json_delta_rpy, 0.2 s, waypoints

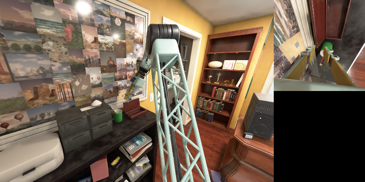R 789 -359 188, 27 42 -87, -96 18 -21, 38. Camera 51 149 545, 72 -62 -30, -65 -76 0

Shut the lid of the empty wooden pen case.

{"arm": {"position": {"x": 8.4, "y": -25.8, "z": 5.5}, "rotation": {"roll": -10.5, "pitch": -0.2, "yaw": 1.3}}}
